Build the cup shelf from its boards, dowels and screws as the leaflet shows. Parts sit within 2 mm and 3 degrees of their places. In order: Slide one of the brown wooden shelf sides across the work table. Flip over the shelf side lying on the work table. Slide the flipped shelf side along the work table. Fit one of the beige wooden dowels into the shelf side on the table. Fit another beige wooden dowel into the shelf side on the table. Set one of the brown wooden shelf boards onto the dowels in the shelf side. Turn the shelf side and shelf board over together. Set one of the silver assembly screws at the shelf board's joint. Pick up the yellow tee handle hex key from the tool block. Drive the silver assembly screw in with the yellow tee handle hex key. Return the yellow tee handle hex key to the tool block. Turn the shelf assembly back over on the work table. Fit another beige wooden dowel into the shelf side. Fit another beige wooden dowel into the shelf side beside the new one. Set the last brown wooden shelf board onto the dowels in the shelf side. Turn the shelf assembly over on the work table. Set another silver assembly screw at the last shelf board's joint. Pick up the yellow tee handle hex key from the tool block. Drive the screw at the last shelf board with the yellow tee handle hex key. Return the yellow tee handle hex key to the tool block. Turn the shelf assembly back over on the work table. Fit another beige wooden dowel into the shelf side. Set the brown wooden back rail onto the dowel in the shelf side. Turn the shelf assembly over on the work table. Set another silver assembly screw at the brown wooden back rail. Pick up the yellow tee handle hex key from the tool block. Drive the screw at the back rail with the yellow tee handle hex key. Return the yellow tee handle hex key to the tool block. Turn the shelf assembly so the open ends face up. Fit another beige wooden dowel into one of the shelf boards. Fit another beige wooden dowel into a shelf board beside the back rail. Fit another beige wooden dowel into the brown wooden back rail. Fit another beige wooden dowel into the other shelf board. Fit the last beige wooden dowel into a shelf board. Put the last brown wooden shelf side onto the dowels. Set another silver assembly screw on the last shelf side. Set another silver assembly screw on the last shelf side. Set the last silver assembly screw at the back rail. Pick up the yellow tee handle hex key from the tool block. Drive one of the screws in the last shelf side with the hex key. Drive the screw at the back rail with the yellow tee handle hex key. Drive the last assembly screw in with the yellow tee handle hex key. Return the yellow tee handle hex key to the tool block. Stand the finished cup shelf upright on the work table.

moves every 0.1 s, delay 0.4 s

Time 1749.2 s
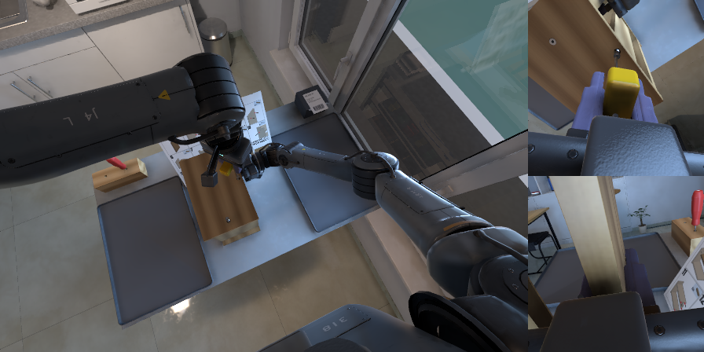C571 R462688319408499462462500592020e566628299 L482636308501600500594499466026e428542265

hold
hold
hold
L500500500500498500500
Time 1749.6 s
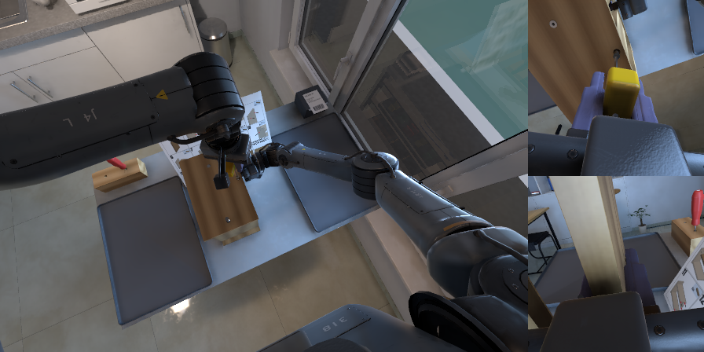C571 R462688318408499462462500592020e566628299 L482636308501600500599499483026e426544266

hold
L500501500500499500500
L500503500
L500503500
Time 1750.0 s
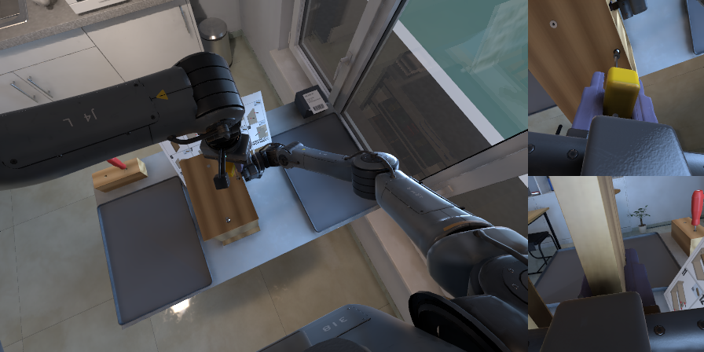C571 R462688318408499462462500592020e566628299 L482636308501600500599499483026e426544265

L500503500
L500503500
L500503499
hold
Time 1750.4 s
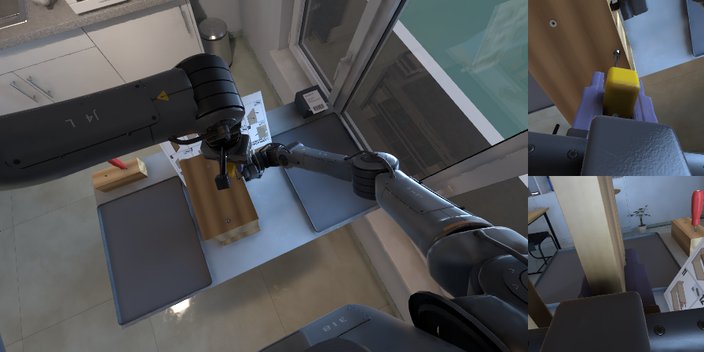C571 R462688318408499462462500592020e566628299 L482637308501600500599499485026e426545266

L500502500
hold
hold
L500504499
